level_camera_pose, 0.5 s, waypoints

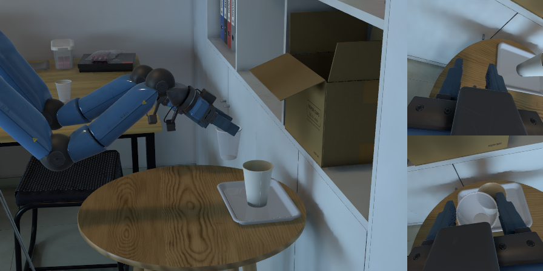R 62 592 1708, 80 58 17, 21 0 -98, 67. L -8 657 1928, 79 62 -3, 18 -26 -95, 40. Camera 1596, 0 34 94, 100 1 0
R516648677580558517521500402067 L498664732579562497518474405040

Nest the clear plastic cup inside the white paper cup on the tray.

R535648672581557511513500401066
